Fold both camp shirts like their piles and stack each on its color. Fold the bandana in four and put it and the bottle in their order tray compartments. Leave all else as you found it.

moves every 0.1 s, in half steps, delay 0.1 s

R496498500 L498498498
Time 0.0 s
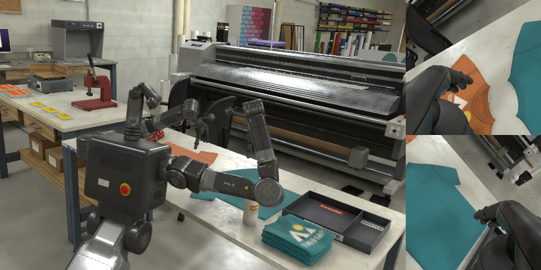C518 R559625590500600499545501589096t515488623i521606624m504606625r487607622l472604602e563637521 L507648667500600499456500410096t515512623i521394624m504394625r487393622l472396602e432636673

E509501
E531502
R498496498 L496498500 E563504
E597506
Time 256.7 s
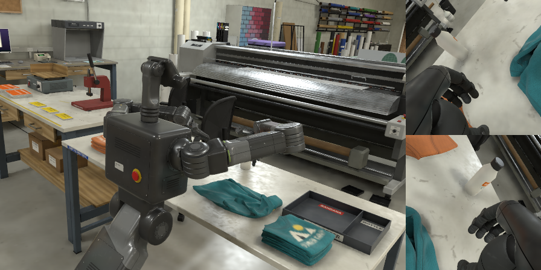C518 R569655640501600499505501600042t515518624i521575625m504576625r488575622l473578609e579593539 L507659662500600499411499454042t515482624i521425625m504425625r487424621l473422609e410611674

R486504505500506500500t500508499i500496500 L488500487500510500500t500492499i499503500m500502499
R474508508500510500500t500502500i500498500r500498500 L481502477500518500500t500498500i500501500m500502500r500501500l500502500
R469510510500514500500t500503500i500498500m500499500r500499500 L476504471500522500500t500496500i500502500m500502500r500501500
R464514517500516500500t501512497i500493498m500496499 L470508468500526500500t501487497i500507499m500505499
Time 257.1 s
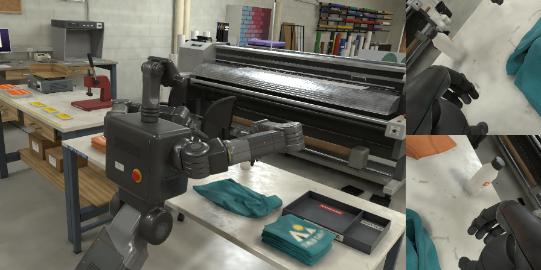C518 R566657641501600499510501600035t515523624i521572625m504574625r488572622l473574609e578592541 L505659659500600499408499461036t515478624i521426625m504427625r487426621l473425609e406612673

R464518520500518500500t500501500i500499500m500499500 L469508466500528500500t500499500i500501500m500501500
R467522520500520500500t500508498i500495499m500497499 L470510468500530500500t500505501i500500501
R467522517501520499500t499493502i500503501m500500501 L473512468500530500500
R467522517501518499500e485500536 L474514467500530500500
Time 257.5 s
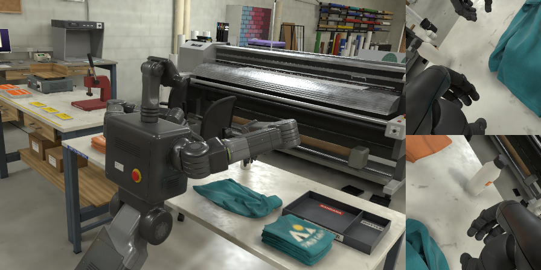C518 R560661645501600499522501598025t516529623i521568624m504571624r488571622l473574609e575592548 L500661654500600499402500479033t515476624i521428625m504428625r487427621l473425609e400613672

R468522516500518500500e483502538 L476516468500530500500
R471524516501518501500t500498500e483506535 L478516471500530500500
R473526515501520501500 L481518474500530500500
R474526513500520500500 L484516477499528499500
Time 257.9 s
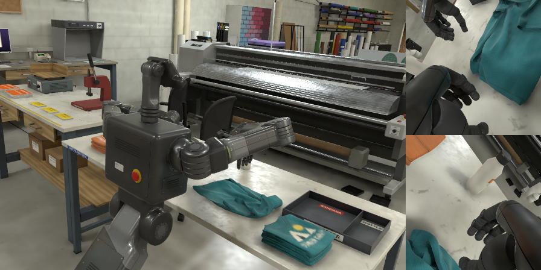C518 R554666648500600499533501594033t515523624i521571625m504571626r488571622l473574609e572593555 L495665648500600500400500498035t515478624i521428626m504428625r487427621l473425609e396613671

R476532512500520500500 L485522475499528501500
R477532513500522500500 L487522477500530500500
R478532512501522499500 L490522474500530500500
R480532511501522499500 L492522474500528500500
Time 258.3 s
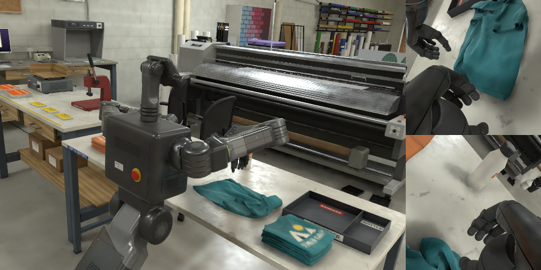C518 R549672651500600499546501589033t515523624i521571625m504571626r488571622l473574609e569597562 L492669644500600500402500518035t515478624i521428626m504428625r487427621l473425609e394615670

R481530509500520500500 L495522477500526500500
R487524507500516500500 L496518481500520500500
R491518505500510500500 L498512486500514500500
R496510501500506500500 L499506490500508500500
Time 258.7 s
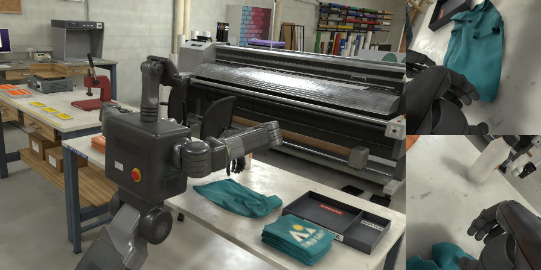C518 R546678653500600499557501582033t515523624i521571625m504571626r488571622l473574609e566601567 L491673640500600500406500533035t515478624i521428626m504428625r487427621l473425609e395616670

R499502499
hold
hold
hold
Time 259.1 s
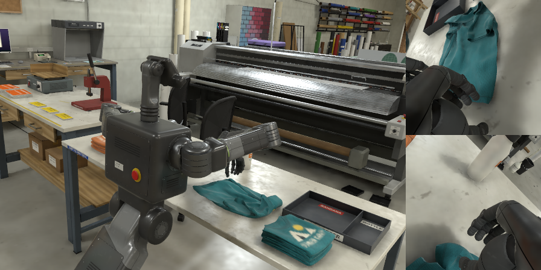C518 R546678654500600499558501581033t515523624i521571625m504571626r488571622l473574609e566602568 L491674640500600499407500536035t515478624i521428626m504428625r487427621l473425609e395617670

hold
hold
R503498497
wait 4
R497502497
R496506498e496498507
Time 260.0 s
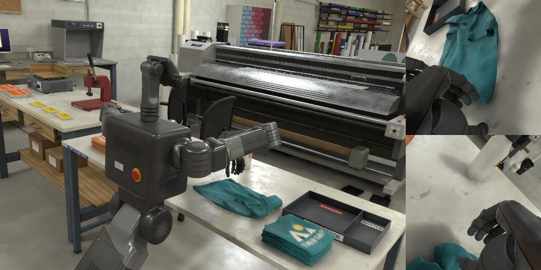C518 R546679654500600499558501581033t515523624i521571625m504571626r488571622l473574609e566602567 L491674640500600499407500535035t515478624i521428626m504428625r487427621l473425609e395617670

R496510498 Le501496501
R497510500
R499510499
R497512497
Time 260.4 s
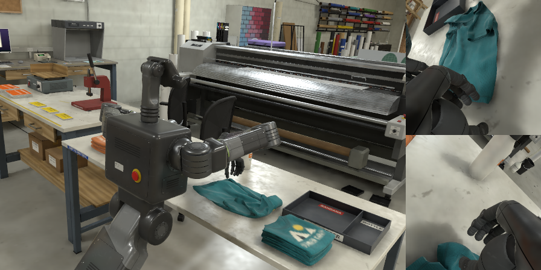C518 R545681654500600499558501581033t515523624i521571625m504571626r488571622l473574609e565602569 L491674640500600499407500535035t515478624i521428626m504428625r487427621l473425609e395616671

R497512497
R496510498
R499510499501500499500
R499510499
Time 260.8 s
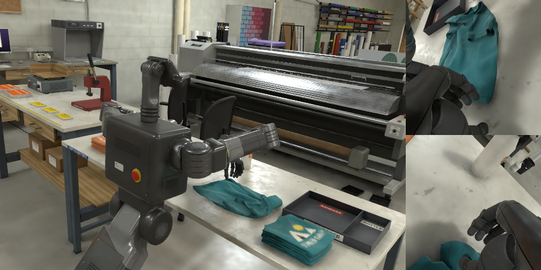C518 R545683654500600499558501581033t515523624i521571625m504571626r488571622l473574609e565604569 L491674640500600499407500535035t515478624i521428626m504428625r487427621l473425609e395616671

R500512497
R499512499
R500510497
R500510497
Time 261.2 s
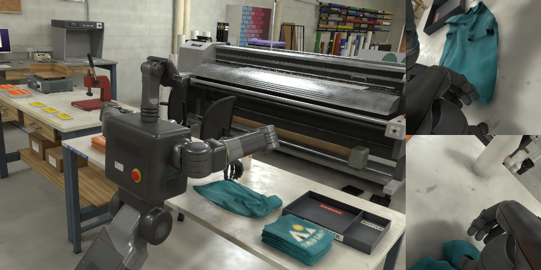C518 R545686654500600499558500581033t515523624i521571625m504571626r488571622l473574609e564606570 L491674640500600499407500535035t515478624i521428626m504428625r487427621l473425609e395616671

R500510497
R501512499
hold
R500504497
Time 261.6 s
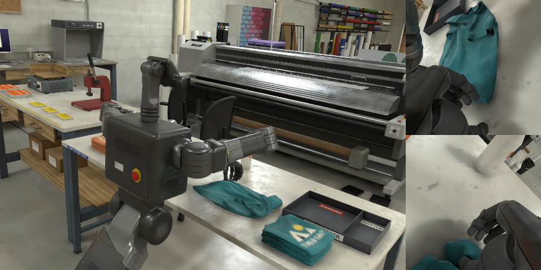C518 R545688654501600500558500581033t515523624i521571625m504571626r488571622l473574609e564607570 L491674640500600499407500535035t515478624i521428626m504428625r487427621l473425609e395616671

hold
hold
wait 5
R500500497
R500502497
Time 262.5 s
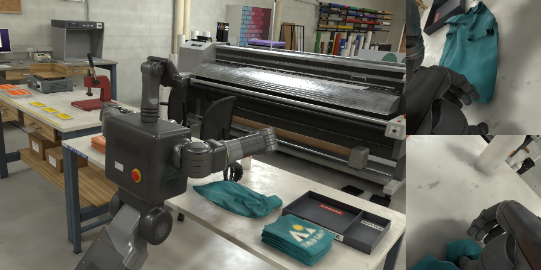C518 R545689654501600500558500581033t515523624i521571625m504571626r488571622l473574609e564608570 L491674640500600499407500535035t515478624i521428626m504428625r487427621l473425609e395616671

hold
R500502497
R499502499t501499501
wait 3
Rt501504500i500497500m500496500r500497500l500496500
